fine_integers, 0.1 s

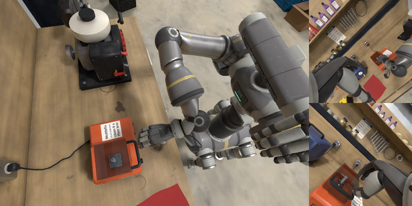R 603 95 252, 53 0 -85, 85 0 53, 27, tips 13 19 104, 18 59 105, 3 59 105, -10 60 102, -23 61 91. L 384 196 574, 0 0 -100, -100 0 0, 81, tips 13 10 103, 18 -89 104, 3 -89 105, -11 -90 102, -24 -88 86. Camera 632 211 837, -15 -42 -90, -97 25 5
60279,9509,25176,19024,19107,5460,2725,1273,1924,10435,1806,5922,10493,293,5897,10471,-1027,5976,10229,-2292,6150,9133,38408,19641,57383,-22211,22209,-21,8060,1261,1031,10331,1775,-8900,10427,335,-8949,10526,-1056,-9013,10209,-2361,-8787,8575

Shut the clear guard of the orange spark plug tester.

59478,8907,28082,19667,19745,4510,2702,1269,1896,10436,1805,5997,10537,290,5901,10468,-1040,5988,10230,-2318,6194,9157,38441,19659,57351,-22214,22211,-14,8060,1261,1031,10331,1775,-8900,10427,335,-8949,10526,-1056,-9013,10209,-2361,-8787,8575
